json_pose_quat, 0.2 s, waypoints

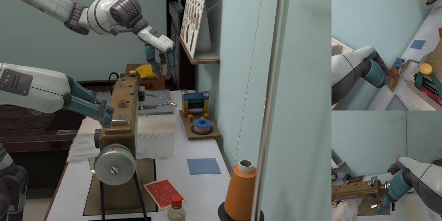R 552 -452 306, 12 70 -71, 98 -18 0, 119, tips 21 -14 152, 30 130 154, 6 130 155. L 713 84 206, 13 13 -98, -93 37 -7, 5, tips 21 -38 154, 24 -72 155, 9 -55 82. Base. Camera 750 -984 547, -3 91 -41, 100 3 -2
{"right": {"position": [0.552, -0.452, 0.306], "rotation": [0.246, -0.709, -0.592, -0.292], "gripper": 0.119, "thumb": [0.021, -0.014, 0.152], "index": [0.030, 0.130, 0.154], "middle": [0.006, 0.130, 0.155]}, "left": {"position": [0.713, 0.084, 0.206], "rotation": [0.090, -0.561, 0.823, 0.017], "gripper": 0.005, "thumb": [0.021, -0.038, 0.154], "index": [0.024, -0.072, 0.155], "middle": [0.009, -0.055, 0.082]}, "base": [0.000, 0.000, 0.000]}

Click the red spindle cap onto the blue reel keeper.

{"right": {"rotation": [0.246, -0.709, -0.592, -0.293], "thumb": [0.021, -0.013, 0.152]}, "left": {"position": [0.754, 0.048, 0.182], "rotation": [0.093, -0.561, 0.822, 0.015], "gripper": 0.000, "thumb": [0.022, -0.047, 0.151], "index": [0.025, -0.064, 0.153]}}
